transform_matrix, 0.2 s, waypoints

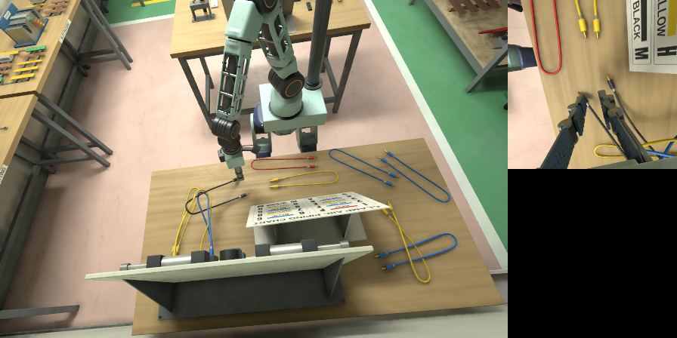R 309 -224 113, 6 -2 -100, 99 15 5, 25. Base. Camera 737 -106 967, -46 -6 -89, 8 99 -11
matrix: -0.151 0.987 0.055 0.309 0.988 0.153 -0.019 -0.224 -0.027 0.052 -0.998 0.113; gripper: 0.025
base: 0.000 0.000 0.000

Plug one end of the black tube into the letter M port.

matrix: -0.309 0.949 0.053 0.304 0.950 0.311 -0.027 -0.235 -0.042 0.042 -0.998 0.109
